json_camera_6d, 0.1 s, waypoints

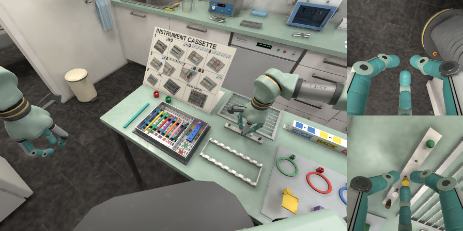R 298 61 664, 0 66 75, 56 -62 54, 19, tips 0 -18 147, 15 9 146, -15 9 147. L -362 90 482, 0 66 75, 99 -12 10, 20, tips 0 18 146, 16 -9 147, -15 -9 147. Base. Head -11 49. Camera 567, 0 -66 -75
{"right": {"position": [0.298, 0.061, 0.664], "rotation": [-0.827, -0.423, 0.371, 0.562, -0.623, 0.544], "gripper": 0.019, "thumb": [0.000, -0.018, 0.147], "index": [0.015, 0.009, 0.146], "middle": [-0.015, 0.009, 0.147]}, "left": {"position": [-0.362, 0.090, 0.482], "rotation": [-0.154, -0.745, 0.649, 0.988, -0.119, 0.098], "gripper": 0.020, "thumb": [0.000, 0.018, 0.146], "index": [0.016, -0.009, 0.147], "middle": [-0.015, -0.009, 0.147]}, "base": [0.000, 0.000, 0.000], "head": [-0.199, 0.848]}

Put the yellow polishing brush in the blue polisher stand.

{"right": {"position": [0.298, 0.061, 0.664], "rotation": [-0.820, -0.429, 0.379, 0.572, -0.619, 0.538], "gripper": 0.009, "thumb": [0.000, -0.012, 0.146], "index": [0.011, 0.007, 0.146], "middle": [-0.010, 0.006, 0.146]}, "left": {"position": [-0.363, 0.090, 0.482], "rotation": [-0.153, -0.747, 0.647, 0.988, -0.115, 0.101], "gripper": 0.020, "thumb": [0.000, 0.019, 0.147], "index": [0.015, -0.009, 0.146], "middle": [-0.015, -0.009, 0.147]}, "base": [0.000, 0.000, 0.000], "head": [-0.208, 0.845]}
